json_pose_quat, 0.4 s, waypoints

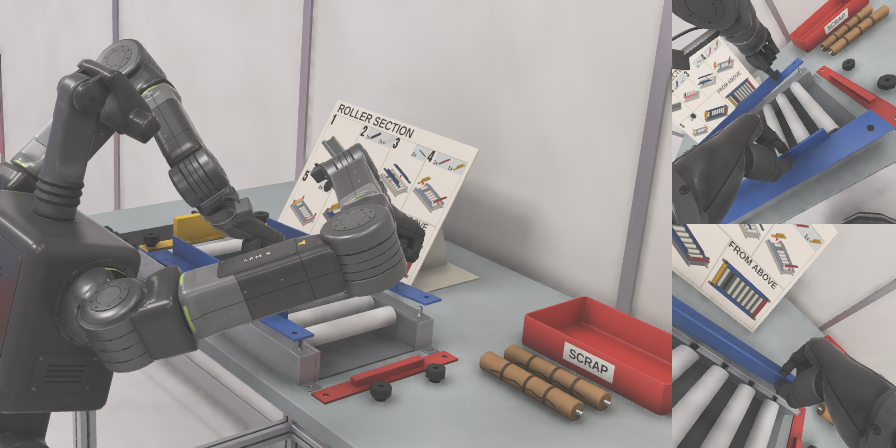R 616 -147 923, 1 -5 -100, 100 2 1, 0, tips 16 40 123, 17 54 124, 7 45 63, -10 42 56, -22 41 51. L 396 -90 919, 0 -5 -100, -100 4 0, 0, tips 15 -39 124, 16 -53 126, 6 -43 65, -9 -40 58, -21 -40 52. Base. Camera -509 -1389 1598, 59 73 -33, 79 -61 6
{"right": {"position": [0.616, -0.147, 0.923], "rotation": [0.019, 0.700, 0.714, -0.014], "gripper": 0.000, "thumb": [0.016, 0.040, 0.123], "index": [0.017, 0.054, 0.124], "middle": [0.007, 0.045, 0.063], "ring": [-0.010, 0.042, 0.056], "little": [-0.022, 0.041, 0.051]}, "left": {"position": [0.396, -0.090, 0.919], "rotation": [0.017, 0.694, -0.719, 0.015], "gripper": 0.000, "thumb": [0.015, -0.039, 0.124], "index": [0.016, -0.053, 0.126], "middle": [0.006, -0.043, 0.065], "ring": [-0.009, -0.040, 0.058], "little": [-0.021, -0.040, 0.052]}, "base": [0.000, 0.000, 0.000]}

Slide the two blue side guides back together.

{"right": {"position": [0.606, -0.147, 0.923], "rotation": [0.017, 0.706, 0.708, -0.016], "thumb": [0.016, 0.049, 0.119], "index": [0.018, 0.046, 0.121], "ring": [-0.011, 0.043, 0.056], "little": [-0.021, 0.041, 0.051]}, "left": {"position": [0.404, -0.090, 0.919], "rotation": [0.018, 0.701, -0.713, 0.015], "thumb": [0.017, -0.053, 0.119], "index": [0.019, -0.039, 0.120], "middle": [0.006, -0.044, 0.063], "ring": [-0.010, -0.043, 0.056], "little": [-0.021, -0.041, 0.051]}}
